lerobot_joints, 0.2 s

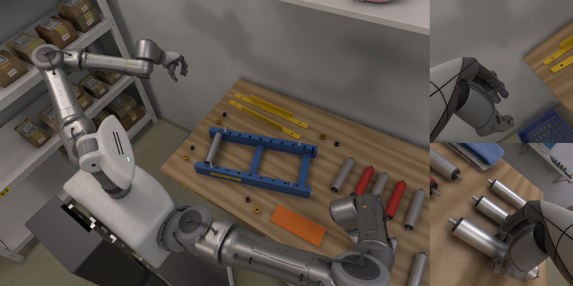R joints 93 100 -122 105 -117 70 -59, 427 -626 20, 0 0 -100, 1 -100 0, 27, tips 15 28 134, 26 71 135, 7 71 135, -11 46 60. L joints 102 87 -101 126 68 -56 70, 621 322 222, 0 0 -100, -100 0 0, 30, tips 15 -27 134, 26 -74 135, 7 -74 135, -11 -43 71. Torso joints 631. Base. Camera -41 -505 1103, 41 43 -80, 59 -80 -12
{"right_j1.pos": 92.8, "right_j2.pos": 100.4, "right_j3.pos": -122.4, "right_j4.pos": 104.6, "right_j5.pos": -117.1, "right_j6.pos": 70.0, "right_j7.pos": -58.8, "right_grip.pos": 26, "right_thumb_x.pos": 14.9, "right_thumb_y.pos": 27.8, "right_thumb_z.pos": 133.8, "right_index_x.pos": 25.8, "right_index_y.pos": 71.1, "right_index_z.pos": 135.2, "right_middle_x.pos": 6.9, "right_middle_y.pos": 71.2, "right_middle_z.pos": 135.2, "right_ring_x.pos": -10.9, "right_ring_y.pos": 46.3, "right_ring_z.pos": 60.1, "left_j1.pos": 102.2, "left_j2.pos": 87.4, "left_j3.pos": -100.7, "left_j4.pos": 126.3, "left_j5.pos": 67.6, "left_j6.pos": -56.0, "left_j7.pos": 69.8, "left_grip.pos": 29, "left_thumb_x.pos": 14.7, "left_thumb_y.pos": -27.4, "left_thumb_z.pos": 134.4, "left_index_x.pos": 25.6, "left_index_y.pos": -74.1, "left_index_z.pos": 135.3, "left_middle_x.pos": 6.7, "left_middle_y.pos": -73.9, "left_middle_z.pos": 135.0, "left_ring_x.pos": -10.7, "left_ring_y.pos": -43.2, "left_ring_z.pos": 71.3, "t1.pos": 630.6, "forward.pos": 0.0, "left.pos": 0.0, "turn_left.pos": 0.0}

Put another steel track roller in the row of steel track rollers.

{"right_j1.pos": 92.8, "right_j2.pos": 100.3, "right_j3.pos": -122.4, "right_j4.pos": 104.6, "right_j5.pos": -117.1, "right_j6.pos": 69.9, "right_j7.pos": -58.7, "right_grip.pos": 27, "right_thumb_x.pos": 15.0, "right_thumb_y.pos": 27.6, "right_thumb_z.pos": 133.8, "right_index_x.pos": 25.5, "right_index_y.pos": 71.3, "right_index_z.pos": 135.1, "right_middle_x.pos": 6.4, "right_middle_y.pos": 71.2, "right_middle_z.pos": 135.1, "right_ring_x.pos": -10.9, "right_ring_y.pos": 46.3, "right_ring_z.pos": 60.0, "left_j1.pos": 102.2, "left_j2.pos": 87.3, "left_j3.pos": -100.7, "left_j4.pos": 126.3, "left_j5.pos": 67.6, "left_j6.pos": -56.1, "left_j7.pos": 69.8, "left_grip.pos": 30, "left_thumb_x.pos": 14.5, "left_thumb_y.pos": -27.3, "left_thumb_z.pos": 133.7, "left_index_x.pos": 25.6, "left_index_y.pos": -74.1, "left_index_z.pos": 135.3, "left_middle_x.pos": 6.7, "left_middle_y.pos": -74.2, "left_middle_z.pos": 134.9, "left_ring_x.pos": -10.7, "left_ring_y.pos": -43.7, "left_ring_z.pos": 70.6, "t1.pos": 630.5, "forward.pos": 0.0, "left.pos": 0.0, "turn_left.pos": 0.0}
